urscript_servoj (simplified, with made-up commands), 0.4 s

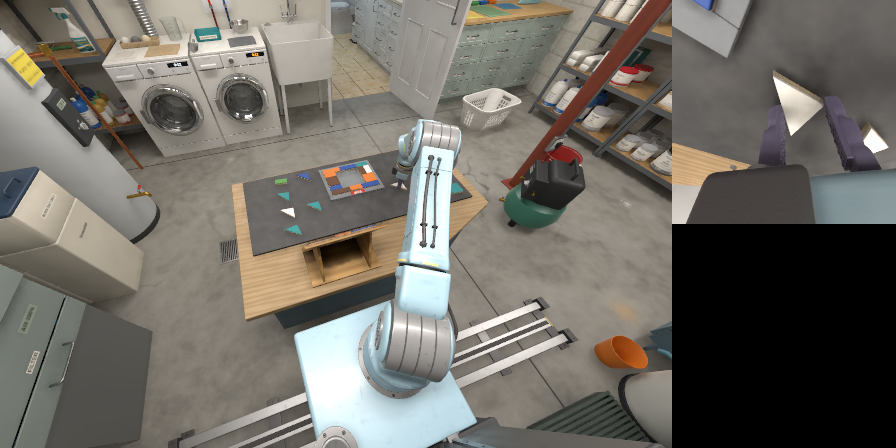R joints 32 66 4 65 -20 57 -90, 626 -330 31, 0 0 -100, 73 -68 0, 35. Torso joints 595. Base. Camera 10 161 744, 57 -19 -80, -32 -95 0
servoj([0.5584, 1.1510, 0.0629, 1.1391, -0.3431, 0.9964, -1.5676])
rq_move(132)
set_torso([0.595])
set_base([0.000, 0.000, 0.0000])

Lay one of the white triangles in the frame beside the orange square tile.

servoj([0.5585, 1.1434, 0.0630, 1.1422, -0.3442, 1.0014, -1.5693])
rq_move(157)
